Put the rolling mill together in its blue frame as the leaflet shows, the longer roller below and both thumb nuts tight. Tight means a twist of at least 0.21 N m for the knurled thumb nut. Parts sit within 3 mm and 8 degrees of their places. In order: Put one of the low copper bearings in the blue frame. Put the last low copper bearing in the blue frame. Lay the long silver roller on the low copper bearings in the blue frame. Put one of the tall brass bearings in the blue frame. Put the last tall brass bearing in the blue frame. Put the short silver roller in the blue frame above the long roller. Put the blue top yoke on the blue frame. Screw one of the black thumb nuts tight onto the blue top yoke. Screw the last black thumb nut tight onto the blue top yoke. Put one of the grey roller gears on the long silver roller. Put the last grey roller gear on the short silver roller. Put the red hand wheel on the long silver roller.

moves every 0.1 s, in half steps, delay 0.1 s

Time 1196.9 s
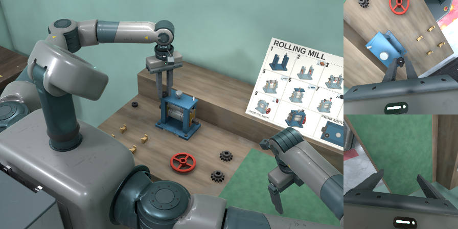C540 R601725419533594508582467547120e604658331 L500713534500600500409500459027e414647529

L494498506502644500500
L496498506502644500500e512504499
L496498506502644500500
L496498506502644500500
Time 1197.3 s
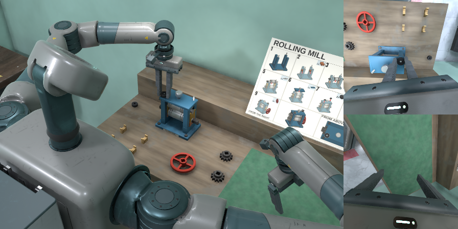C540 R601725419533594508582467547120e604658331 L500713534500600499413500549027e414649529

L496498504502638498500
L496498504502598498500
L498498504500554498500
hold
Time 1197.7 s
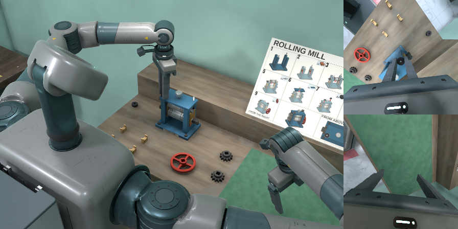C540 R601725419533594508582467547120e604658331 L500713534500600500465500594027e414649529

hold
hold
hold
L498498504500500500514
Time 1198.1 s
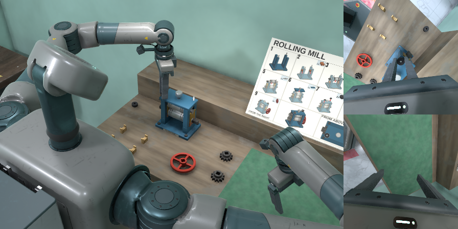C540 R601725419533594508582467547120e604658331 L499713535500600500479500598027e414650529

L498498504500500500510
hold
hold
L498500496500474498500
